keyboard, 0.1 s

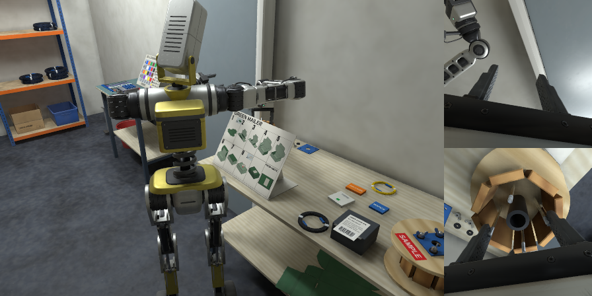R 206 664 1599, 0 100 0, -100 0 4, 89. L -34 416 1561, 78 0 63, -52 -57 64, 62. Base. Camera 1620, -1 46 89, 100 2 0

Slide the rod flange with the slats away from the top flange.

R> d5 f1 s6 x10
